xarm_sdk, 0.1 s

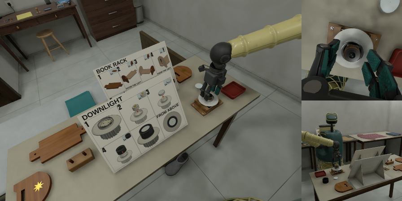R 647 -237 93, 0 0 -100, -17 -99 0, 59. Camera 385 289 680, 56 -35 -75, -62 -78 -11
arm.set_servo_cartesian([646.6, -236.7, 93.4, -179.8, -0.1, -9.8])
arm.set_gripper_position(445)

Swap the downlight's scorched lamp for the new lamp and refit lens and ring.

arm.set_servo_cartesian([646.1, -236.4, 86.1, -179.9, -0.2, -9.8])
